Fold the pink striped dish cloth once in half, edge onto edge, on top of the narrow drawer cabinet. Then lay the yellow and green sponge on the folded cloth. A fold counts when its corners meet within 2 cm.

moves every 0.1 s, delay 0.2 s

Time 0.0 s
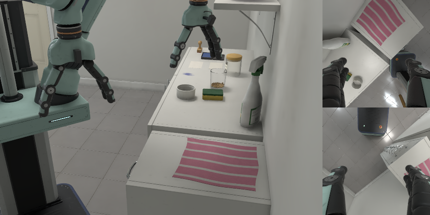C525 R443590462500600500584500555152t500408677i515590678m485590678e358515486 L529582535500600500416500445152t500592677i515409678m485409678e455508584

hold
R501502499t500504500i500497500m500497500 L500503497500498500500t500496500i500504500m500504500
R502506498t500507500i500493500m500493500 L499508492500495500500t500493500i500508500m500508500
R503510497t500510500i500490500m500490500 L499514485500491500500t500490500i500510500m500510500
R504512496500501500500t500510500i500489500m500489500 L499518481500489500500t500489500i500510500m500510500
R504513496t500509500i500490500m500490500 L498521478500486500500t500491500i500510500m500510500
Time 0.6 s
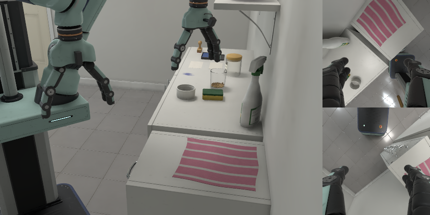C525 R443592461500600500584500555149t500414677i515585679m485585679e358515486 L528584533500600500419500441148t500587677i515416678m485416678e455508584

R505515495500501500500t500507500i500490500m500490500 L498524475500484500500t500493500i500511500m500511500
R505518495500501500500t500506499i500490499m500490499 L498526473500484500500t500494500i500511500m500511500
R506519493t500506499i500490499m500490499 L498526472500484499500t500494500i500504500m500504500
R507520493500501500500t500507500i500489500m500489500 L498526473499483499500t500493500i500504500m500504500
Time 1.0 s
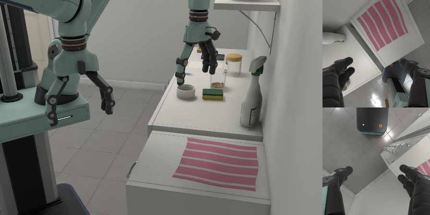C525 R445598459500600500585500553125t500425677i515572679m485572679e361517485 L528593523499600500434500425124t500575677i515428678m485428678e459510578

R507521493t500508500i500489500m500489500 L498526472499483500500t500502500
R507521494500501499500t500508500i500489500m500489500 L499526473500483500500t500494501i500510500m500510500
R507520494500502499500t500508500i500488500m500488500 L499527474500483499500t500501500i500501500m500501500
R506517494t500508500i500488500m500488500 L498529474499485499500t500496499
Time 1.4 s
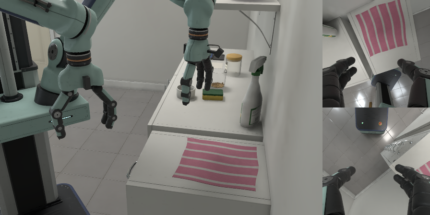C525 R448607456499600500585500552103t500433677i515559678m485559678e365522482 L527605511499600500454500411115t500571677i515434678m485434678e462514569

R505516494t500509500i500488500m500488500 L498531475499488500500
R505515495t500509500i500488500m500488500 L498532476499493500500
R505513496500501500500t500509500i500488500m500488500 L498531478
R504510497t500509500i500488500m500488500 L498527482
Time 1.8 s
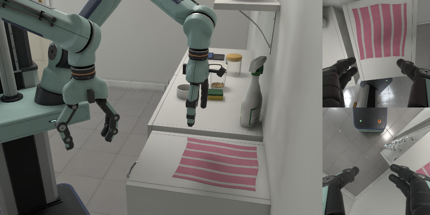C525 R451614454500600500586500551080t500443677i515545678m485545678e368525480 L527618500499600500473500404110t500567677i515435678m485435678e466520560

R503509497t500510500i500495500m500495500 L499522486
R501506498t500511500i500495500m500495500 L500515491
R500503500t500512500i500497500m500497500
Rt500512500
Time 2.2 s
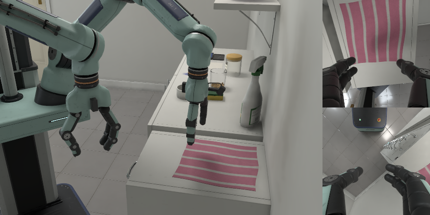C525 R453618453500600500586500550059t500453677i515534678m485534678e370528479 L526628493500600500474500404110t500567676i515434678m485434678e469526553

Rt500503499i500496499m500496499
Rt500501500i500499500m500499500
Rt500502500 L500509501
Rt500506499i500497499m500497499 L500522502
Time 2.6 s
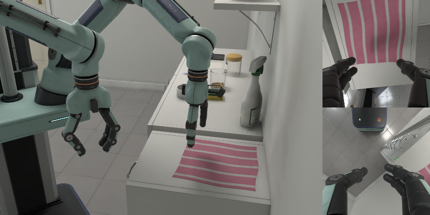C525 R453619453500600500586500550043t500465676i515530678m485530678e370529479 L526629492500600500474500404110t500567676i515434678m485434678e469526552

Rt500513497i500491498m500491498 L501531503
Rt500501500i500501500m500501500 L501532503e510512497
Rt500498501i500503501m500503501 L500528502e509511498
L500522501e506509497
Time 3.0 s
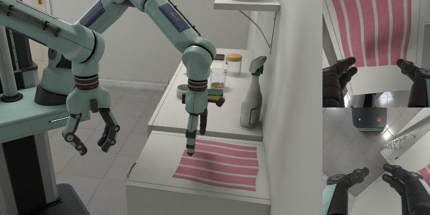C525 R453619453500600500586500550031t500472675i515526677m485526677e370529479 L526639493500600500474500404110t500567676i515434678m485434678e471529551

L500514500e503505497
Le502502499
hold
R500500500
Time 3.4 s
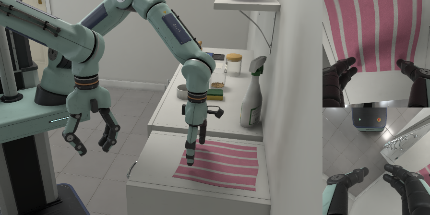C525 R453619453500600500586500550039t500468676i515530678m485530678e370529479 L527647494500600500474500404110t500567676i515434678m485434678e474533550

hold
L500500500501499500500
L499501500
L499502500
L500502500
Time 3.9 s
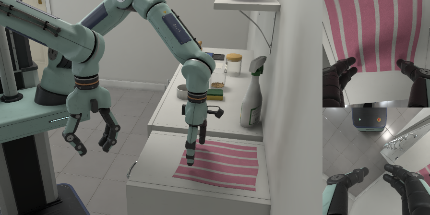C525 R453619453500600500586500550039t500468676i515530678m485530678e370529479 L527647494500600500474500403110t500567676i515434678m485434678e474533550

L500502501
L500502500
L498502500
L496502500
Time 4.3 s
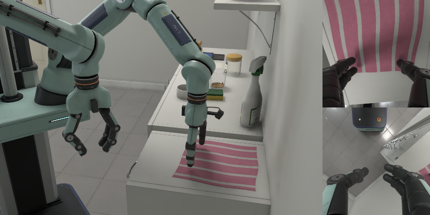C525 R453619453500600500586500550039t500468676i515530678m485530678e370529479 L526648494500600500474500403110t500567676i515434678m485434678e474533549

L492502501
L489502502
L484502502
L480502502
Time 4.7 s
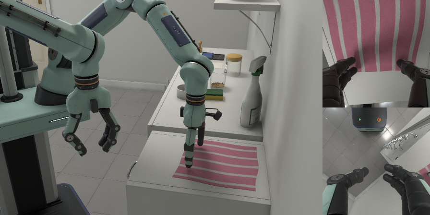C525 R453619453500600500586500550039t500468676i515530678m485530678e370529479 L525649494500600501475500403110t500567676i515434678m485434678e474533549

L477502503
L475502504
L474502503
L473502503500500500500
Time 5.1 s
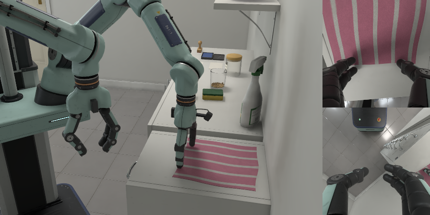C525 R453619453500600500586500550039t500468676i515530678m485530678e370529479 L517650495500600500474500403110t500567676i515434678m485434678e471529550

L475501503
L476502504
L480502503
L482502502
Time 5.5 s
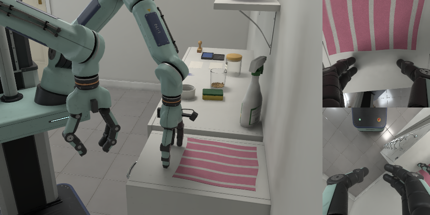C525 R453619453500600500586500550039t500468676i515530678m485530678e370529479 L506651496500600500475500403110t500567676i515434678m485434678e466524552

L487502501
L491502501m500501500
L495502501i500501500
hold
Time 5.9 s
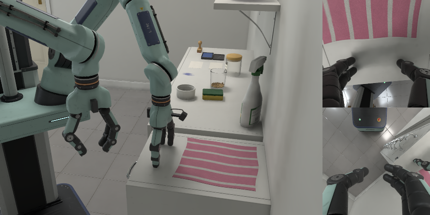C525 R453619453500600500586500550039t500468676i515530678m485530678e370529479 L498651497501600501474501403111t500567676i515434678m485433678e463521552

Lm500502500
hold
L500500500500500500500
L503496500i500501500
L508491499499500501500
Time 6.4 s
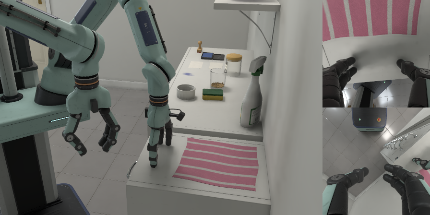C525 R453619453500600500586500550039t500468676i515530678m485530678e370529479 L497651497500600501474501403111t500567676i515434678m485434678e463521552

L517487498m500499500
L525487498
L533491496
L539495494
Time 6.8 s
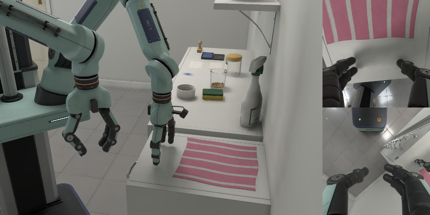C525 R453619453500600500586500550039t500468676i515530678m485530678e370529479 L499649497500600500474500403110t500567676i515435678m485435678e464521553

L541499495
L537500495
L530504496
L522509497499500499500
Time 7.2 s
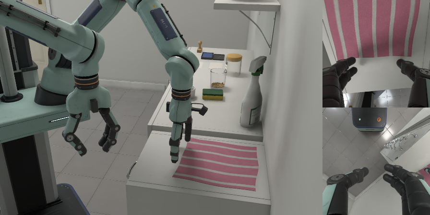C525 R453619453500600500586500550039t500468676i515530678m485530678e370529479 L516646495499600500474500403110t500567676i515435678m485434678e469526551

L513513498
L506513500
L501509500
hold
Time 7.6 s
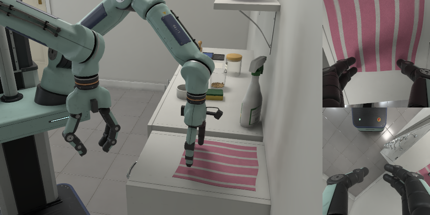C525 R453619453500600500586500550039t500468676i515530678m485530678e370529479 L526649494499600500474500403110t500567676i515435678m485434678e474533549

hold
hold
hold
L500502499
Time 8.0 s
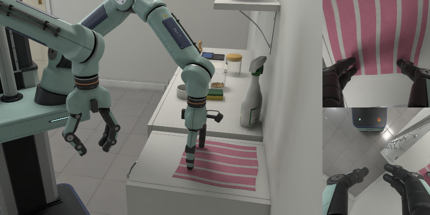C525 R453619453500600500586500550039t500468676i515530678m485530678e370529479 L526651494500600500474500403110t500567676i515435678m485434678e474534548

hold
Lm500501500
L499501499
L497502499
L494502500
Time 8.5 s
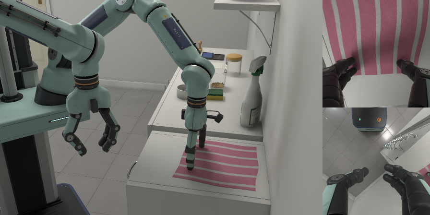C525 R453619453500600500586500550039t500468676i515530678m485530678e370529479 L527651494500600500474500403111t500567676i515434678m485434678e474534548

L490502501m500501501
L485502502i500501501
L481502503
L477502503m500502501
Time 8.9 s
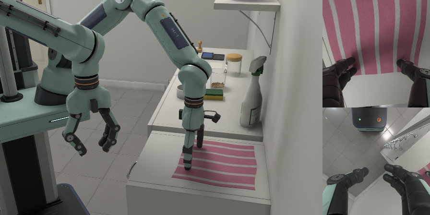C525 R453619453500600500586500550039t500468676i515530678m485530678e370529479 L524651494501600500474500403111t500567676i515434678m485434678e473533548

L474502504
L473502504
L473502504m500503500
L473502504
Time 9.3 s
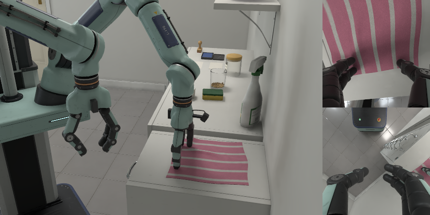C525 R453619453500600500586500550039t500468676i515530678m485530678e370529479 L516651495501600500474501403111t500567676i515434678m485434678e470528549

L473502504
L476502503i500502500
L479502503m500501500
L483501503
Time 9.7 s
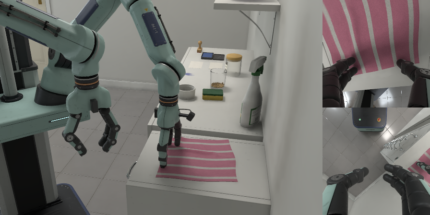C525 R453619453500600500586500550039t500468676i515530678m485530678e370529479 L504651497501600500474500403110t500567676i515434678m485435678e465523550

L488501502
L493502501i500501500m500499500
hold
L498502501
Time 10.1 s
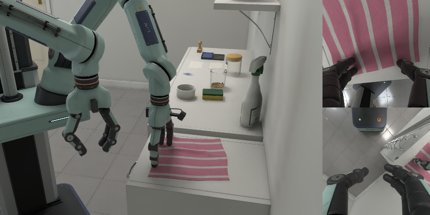C525 R453619453500600500586500550039t500468676i515530678m485530678e370529479 L498651497501600500474500403109t500567676i515435678m485436678e462520551

hold
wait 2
L499502501500500501500i500501500m500499501
L499502501501500500500i500500499
L498501501500502500500i500499500
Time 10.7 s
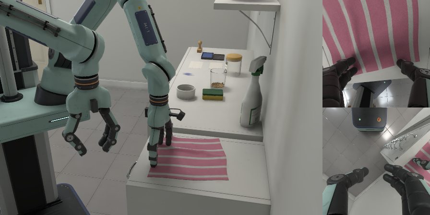C525 R453619453500600500586500550039t500468676i515530678m485530678e370529479 L497651497500600500474500403109t500567676i515435678m485435678e462520551

L497502501500504500500i500499500m500499500
L496502502500507500500
L494502502500509500500
L493502503500510500500
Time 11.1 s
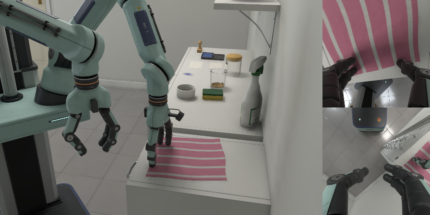C525 R453619453500600500586500550039t500468676i515530678m485530678e370529479 L497651497501600501471501404110t500567676i515434678m485435679e462520551

L494502503500510500500
L495502503500508501500
L496502503500506501500
L498502502500503500500t500499501
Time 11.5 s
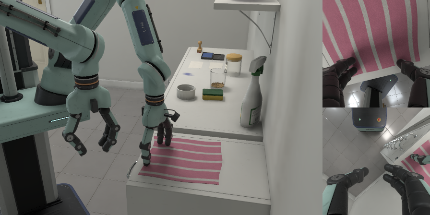C525 R453619453500600500586500550039t500468676i515530678m485530678e370529479 L494651498501600501457501410110t500567676i515434678m485434678e461519552

hold
Lm500499499
hold
L500500501t500498500i500503500m500501500
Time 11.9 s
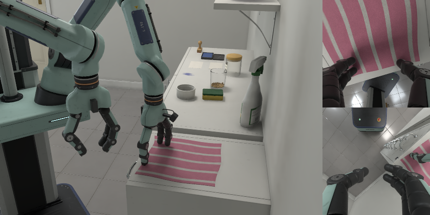C525 R453619453500600500586500550039t500468676i515530678m485530678e370529479 L493651499501600500454501411110t500567677i515434678m485434678e461519553

L500492501t500495499i500506500m500505500
L500483501501501500500t500491499i500510500m500508500
L501476504500504500500t500490500i500511500m500511500
L501476508500510500500t500492500i500512500m500511500
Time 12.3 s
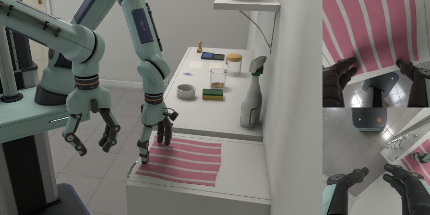C525 R453619453500600500586500550039t500468676i515530678m485530678e370529479 L493649499500600501454501411104t500564677i515438678m485436678e461519554

L502482511500520500500t500494500i500512500m500512500
R501500500 L502489513501529500500t500495500i500512500m500512500
R505502502 L503493515501533500500t500495500i500512500m500512500
R510504505499500499500 L503494517500533501500t500493500i500512500m500512500
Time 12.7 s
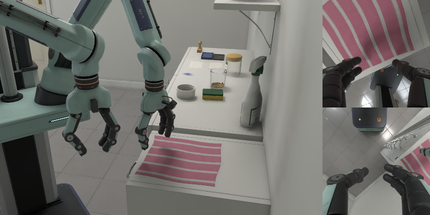C525 R453619453500600500586500550039t500468676i515530678m485530678e370529479 L494640502501600500436501423081t500554676i515452678m485450678e459514560

R514505507 L503495518500533501500t500491500i500512500m500512500
R517506508 L503495518500533501500t500489500i500505500m500511500
R519508509500499499500 L503495517500534500500t500489500i500505500m500505500
R521508510500499498500 L504494517500534500500t500488500i500503500m500504500
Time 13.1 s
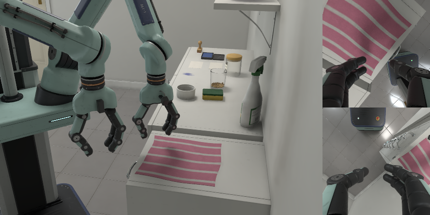C525 R456620454501600500586500550039t500468676i515530678m485530678e373531480 L495638509500600500410500457062t500548676i515464678m485462678e459513568

R524509512499499498500 L503494518501533500500t500495499i500505499m500504499
R526510512499499498500 L503494517501533500500t500487496i500513497m500513497
R527510512 L503495517500534501500t500499500i500501500m500501500
R525509511499500498500 L504495518500534501500t500498501i500500501m500500501
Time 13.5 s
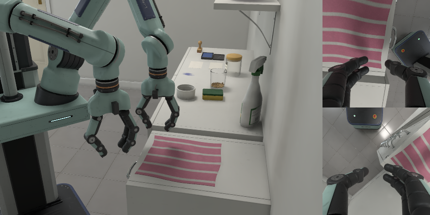C525 R467624459502600499586498551039t500468676i515530678m485530678e380537483 L497635517501600500401501511042t500535676i515470677m485470677e459511575

R523508511499500497500 L503494518500533500500t500503502i500494502m500494502
R520507509 L503494517501532500500
R517506507500499498500 L502495515501530500500
R515506506 L502496513500526501500
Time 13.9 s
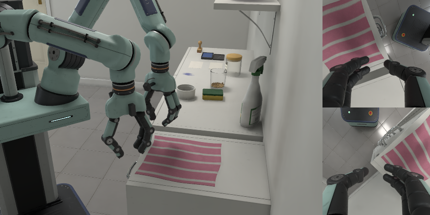C525 R477628464505600498586497552039t500468676i515530678m485530678e388545486 L498633524500600500418501557038t500532676i515471678m485471678e457509581

R512505506 L502497511500521501500
R509503505 L502497508500516500500
R505502502 L501498504500509500500
L500499501
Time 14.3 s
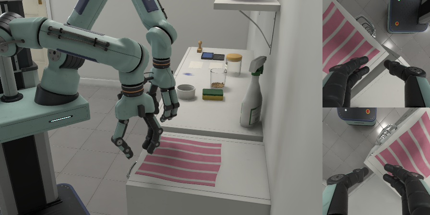C525 R483630467506600498585496552039t500468676i515530678m485530678e393551489 L499632530500600500443500582040t500532676i515470678m485470678e456508585

R500500500
hold
R501502502 L500502498
R503510508499500500500 L498511492
R505520514 L497520486
